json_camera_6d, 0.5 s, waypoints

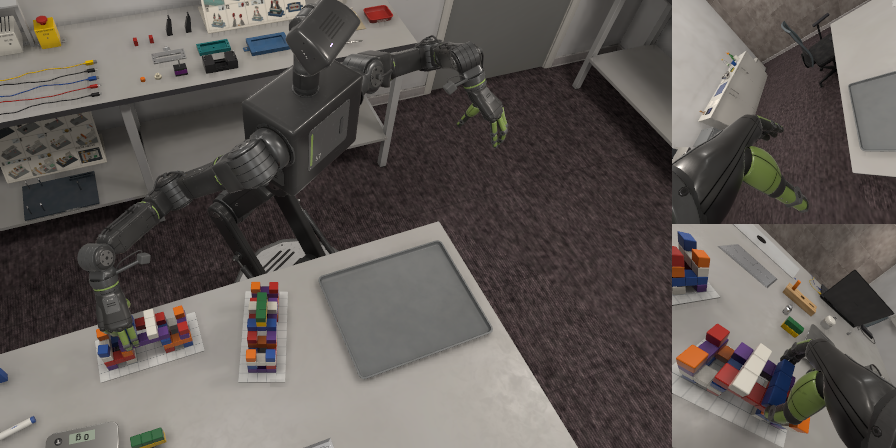R -526 270 1433, -6 59 81, 35 77 -53, 69, tips 15 5 125, 24 89 125, 7 89 125, -10 41 58, -22 41 52. L 400 -256 1581, -6 59 81, -79 -52 33, 96, tips 15 12 123, 21 -106 124, 4 -106 125, -13 -107 122, -28 -104 102. Base. Camera 1469, 6 -59 -81
{"right": {"position": [-0.526, 0.270, 1.433], "rotation": [0.933, -0.256, 0.251, 0.354, 0.768, -0.534], "gripper": 0.069, "thumb": [0.015, 0.005, 0.125], "index": [0.024, 0.089, 0.125], "middle": [0.007, 0.089, 0.125], "ring": [-0.010, 0.041, 0.058], "little": [-0.022, 0.041, 0.052]}, "left": {"position": [0.400, -0.256, 1.581], "rotation": [-0.614, 0.616, -0.494, -0.787, -0.523, 0.326], "gripper": 0.096, "thumb": [0.015, 0.012, 0.123], "index": [0.021, -0.106, 0.124], "middle": [0.004, -0.106, 0.125], "ring": [-0.013, -0.107, 0.122], "little": [-0.028, -0.104, 0.102]}, "base": [0.000, 0.000, 0.000]}

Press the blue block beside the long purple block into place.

{"right": {"position": [-0.527, 0.269, 1.434], "rotation": [0.931, -0.261, 0.253, 0.360, 0.766, -0.533], "gripper": 0.068, "thumb": [0.016, 0.003, 0.125], "index": [0.024, 0.090, 0.126], "middle": [0.007, 0.089, 0.125], "ring": [-0.010, 0.042, 0.057], "little": [-0.021, 0.041, 0.051]}, "left": {"position": [0.400, -0.256, 1.581], "rotation": [-0.614, 0.616, -0.494, -0.787, -0.524, 0.325], "gripper": 0.096, "thumb": [0.015, 0.012, 0.123], "index": [0.021, -0.106, 0.124], "middle": [0.004, -0.106, 0.125], "ring": [-0.013, -0.107, 0.122], "little": [-0.028, -0.104, 0.102]}, "base": [0.000, 0.000, 0.000]}
